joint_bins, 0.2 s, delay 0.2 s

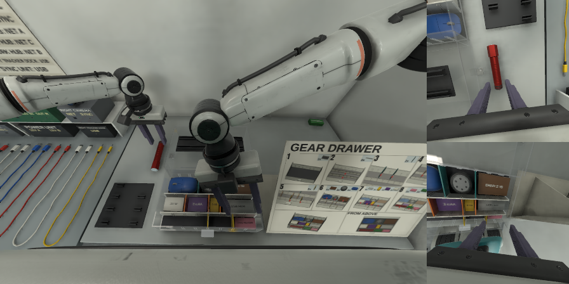R joints 111 8 -113 114 123 -81 97, 238 -75 118, -31 -32 -90, -1 -94 34, 68. L joints 92 41 -105 88 92 -76 -134, 512 231 52, 0 0 -100, 0 100 0, 42. Torso joints 393. Base. Head 0 52. Camera 145 0 515, 62 0 -79, 0 -100 0

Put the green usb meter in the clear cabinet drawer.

131 138 130 121 119 125 114 135 128 128 128 128 128 128 128 84 128 128 128 128 128 128
